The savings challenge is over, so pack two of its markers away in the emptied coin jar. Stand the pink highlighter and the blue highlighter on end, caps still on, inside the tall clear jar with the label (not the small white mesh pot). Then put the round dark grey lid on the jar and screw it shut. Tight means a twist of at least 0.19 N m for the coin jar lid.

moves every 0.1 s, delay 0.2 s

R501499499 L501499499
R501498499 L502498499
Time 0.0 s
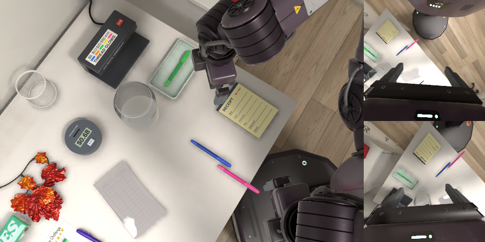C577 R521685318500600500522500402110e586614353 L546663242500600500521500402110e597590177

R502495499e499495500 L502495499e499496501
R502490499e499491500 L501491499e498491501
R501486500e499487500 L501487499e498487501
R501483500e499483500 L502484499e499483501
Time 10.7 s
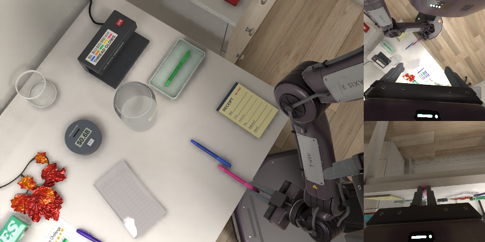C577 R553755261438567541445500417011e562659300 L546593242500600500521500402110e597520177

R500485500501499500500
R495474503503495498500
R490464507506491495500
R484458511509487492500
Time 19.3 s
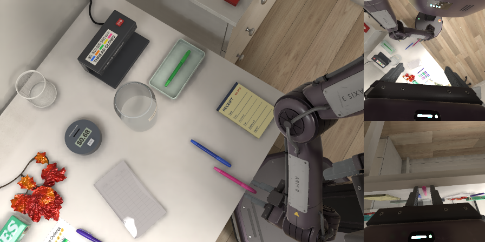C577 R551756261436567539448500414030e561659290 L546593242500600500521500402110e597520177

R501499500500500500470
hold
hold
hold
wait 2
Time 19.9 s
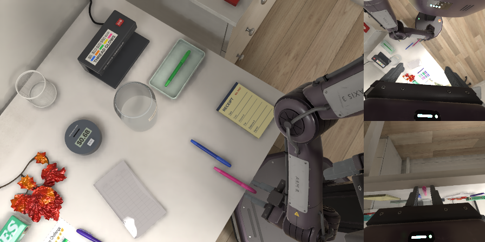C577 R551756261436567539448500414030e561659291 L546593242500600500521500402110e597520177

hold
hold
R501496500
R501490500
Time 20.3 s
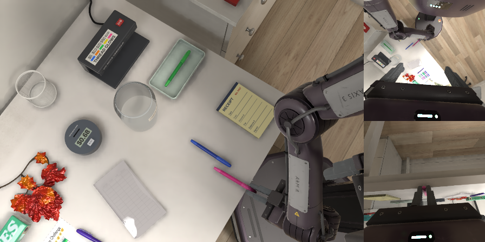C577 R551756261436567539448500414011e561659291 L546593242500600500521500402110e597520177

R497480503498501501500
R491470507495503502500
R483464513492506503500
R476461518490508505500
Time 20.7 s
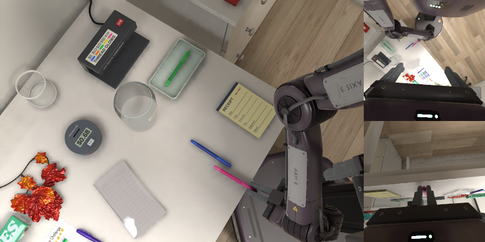C577 R550749262437568538447498415011e562659296 L546593242500600500521500402110e597520177

R478469516491507505500
R489485508
hold
hold
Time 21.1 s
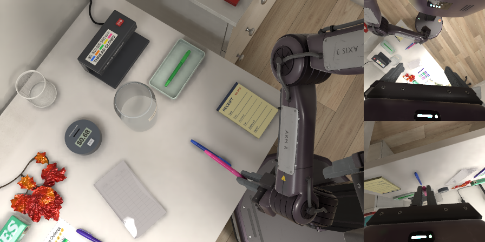C577 R541735268437569534440484422011e560656314 L546593243500600500521500402110e597520177

hold
hold
R501499500
R499496501499501501500
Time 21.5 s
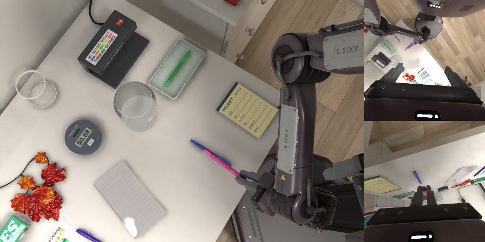C577 R541735268437569535440484422011e560656315 L546593242500600500521500402110e597520177

R488483509494505502500
R477468517489508504500
R472461521488509504500
R472461521488510504500
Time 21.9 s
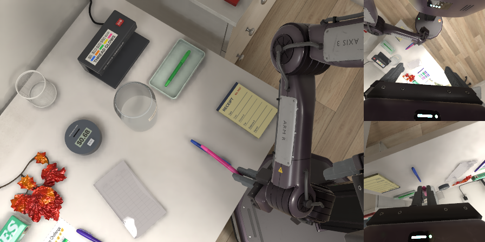C577 R537730271437570533436478426011e560654319 L546593242500600500521500402110e597520177

R472461521487510505500
R471460520487510505500
R471460520487511504500
R473463520486512504500
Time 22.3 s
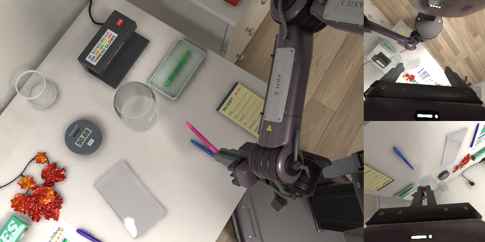C577 R524712280437572528428460443011e559643336 L546593243500600500521500402110e597520177

R473467519483514504500
R472471519479517505500
R472478520475521505500
R472483519472524504500
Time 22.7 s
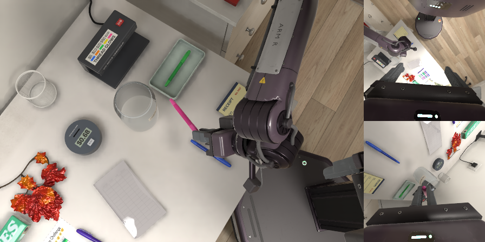C577 R511697289438575523422445471011e560630350 L546593242500600500521500402110e597520177

R473484518470525504500
R472483518470526503500
R472483519470527502500
R472485519471527501500
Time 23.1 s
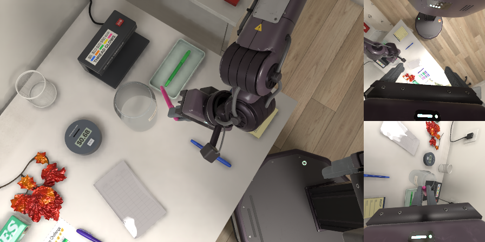C577 R498690299440579512425439527011e562609361 L546593242500600500521500402110e597520177

R472485519471527499500
R472484519471527498500
R473484519473527497500
R476486517475526496500
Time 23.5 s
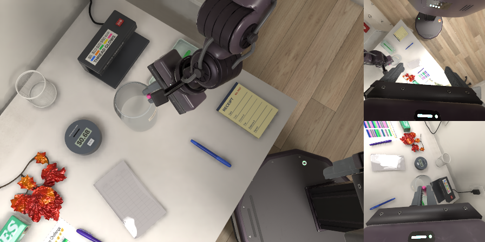C577 R485683307443582500448464578011e568600365 L546593242500600500521500402110e597520177

R483489513481520497500
R489492508488513498500
R495495503494506499500
hold
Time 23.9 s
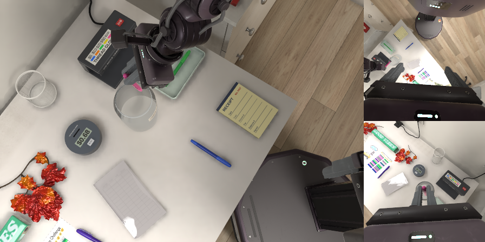C577 R475678314446584491478496598011e569597366 L546593242500600500521500402110e597520177

hold
hold
hold
R497503499
R491508498
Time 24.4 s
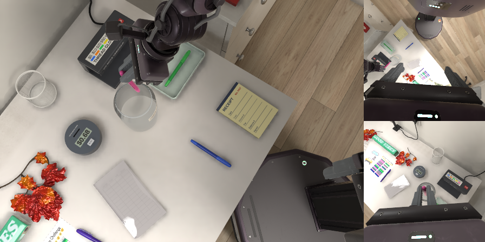C577 R474677315446584490481500598011e569597366 L546593242500600500521500402110e598520177

R487516496
R486524496
R490534497
R497542498
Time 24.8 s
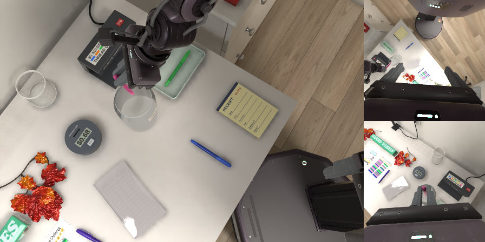C577 R469683314446584490481500598011e566601364 L546593242500600500521500402110e597520177

R501546499e490517491
R502547500
R502545500
R503544499
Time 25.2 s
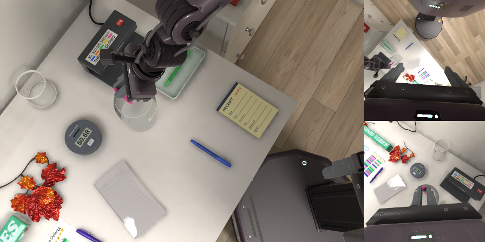C577 R467702314446584490481500598011e561609360 L546593242500600500521500402110e597520177

R502536499
R502529499
R501522499
R502517500
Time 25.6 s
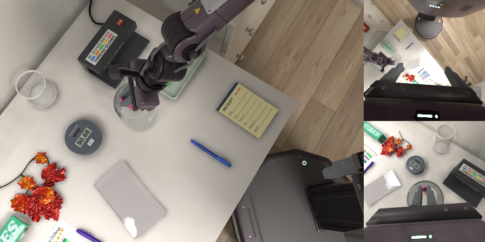C577 R467721314446584490481500598011e558618355 L546593242500600500521500402110e598520177

R502511500500501500500
R502505499
R502502499
hold
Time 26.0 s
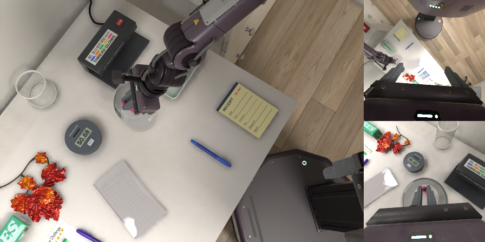C577 R467727314446584490482500598011e557623352 L546593242500600500521500402110e598520177

hold
R502502499500500500514
R502502499500500500508
hold
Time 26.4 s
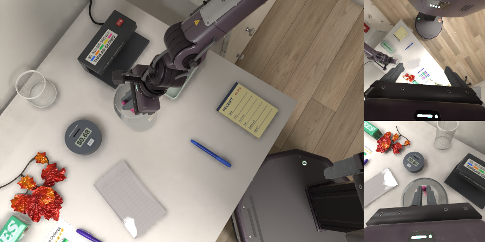C577 R467727314446583490482500598011e557623352 L546593242500600500521500402110e597520177

hold
hold
hold
hold
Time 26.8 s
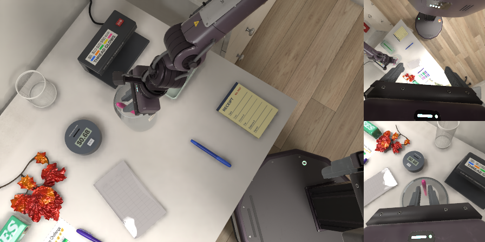C577 R467728313446584490482500598019e557624352 L546593242500600500521500402110e597520177

R503495500
R505489501
R507480501
R509472500500499500500
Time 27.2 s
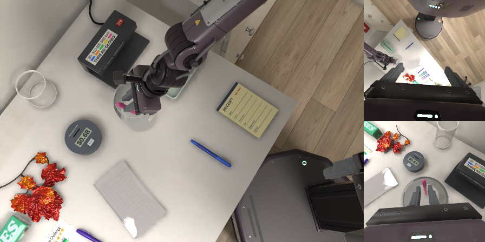C577 R468727314446583490482500598019e557623352 L546593242500600500521500402110e598520177

R509464499501498500500
R511461498503496499500
R518469492509488499500
R526481485516479499500
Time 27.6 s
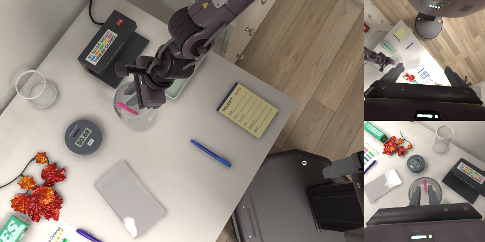C577 R471714314446584490480498598019e561615358 L546593243500600500521500402110e597520177

R534491480521472498500
R539497478524468497500
R540500477524466496500
R541500476524465496500
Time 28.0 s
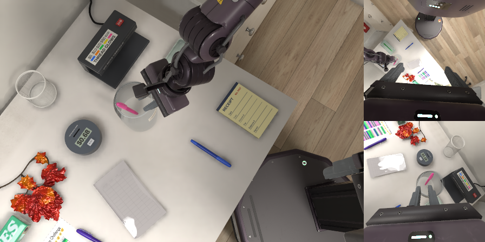C577 R484706307451587495447475581019e563609361 L546593242500600500521500402110e597520177

R541500477523464495500
R541502477522464494500
R539507477521465493500
R538513478520466493500
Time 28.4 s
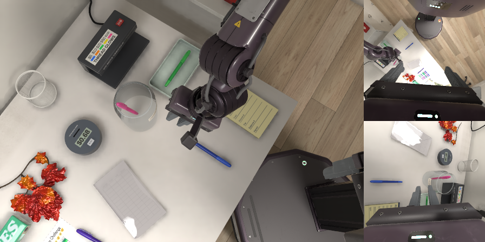C577 R502707297458591502413459529019e562610360 L546593242500600500521500402110e597520177

R536521480518468493500
R535529480516469492500
R534533481515470492500e483523476
R534534481514470492500
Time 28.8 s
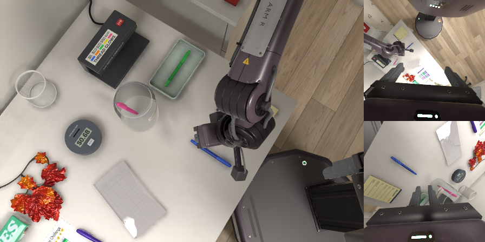C577 R518714288465593509410469470019e556618354 L546593242500600500521500402110e597520177

R533532481513471491500e482521469
R531530482512473491500e477516464
R523522487509479494500e478508468
R515514492506487496500e484503477
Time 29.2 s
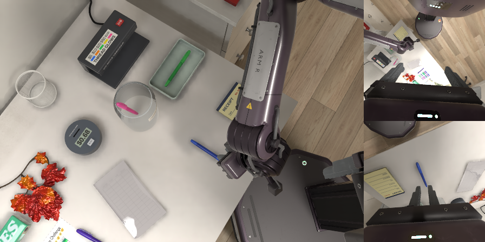C577 R533730280472595515431491428019e548628342 L546593242500600500521500402110e597520177

R508506496503494498500e491501487
R503501499
hold
hold
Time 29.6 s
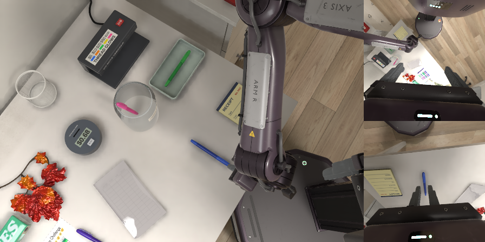C577 R538735277474595517445500416019e541631331 L546593242500600500521500402110e597520177

hold
hold
R500504500502500503512
R499509501504500507500e495507484
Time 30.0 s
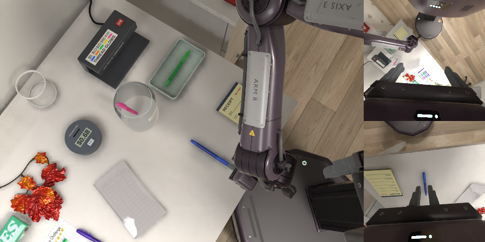C577 R538735277474595517445500417019e541631331 L546593243500600500521500402110e597520177

R498514502507500511500e492512471
R495517503510501515500e496520462
R495519503511501516500
R496519502511500516500
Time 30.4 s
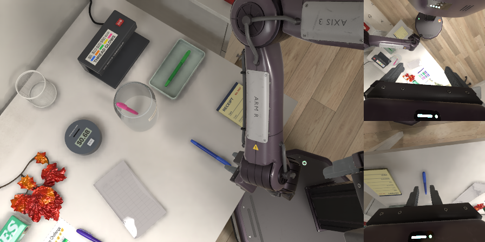C577 R536740278462589525445500417031e539634324 L546593242500600500521500402110e597520177

R497519503510500515500
R498517503509500514500
R499515502506500510500
R500513500503500505500
